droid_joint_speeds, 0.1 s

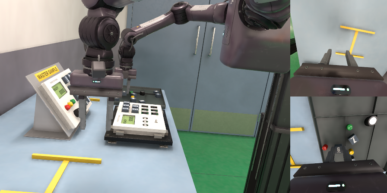R joints 92 42 -124 70 -60 12 19, 554 -341 39, 0 0 -100, -98 -22 0, 25. L joints 115 69 -125 103 -76 6 -133, 445 382 150, 0 0 -100, 97 26 0, 46. Torso joints 779. Base. Camera 263 893 378, 14 -95 -27, -98 -17 9

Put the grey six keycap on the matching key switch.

[0.34, 0.13, 0.07, 0.35, -0.30, -0.01, -0.10, 1.00, 0.00, 0.00, 0.00, -0.01, 0.00, 0.00, 0.00, 0.58, 0.000, 0.000, 0.000, 0.00]
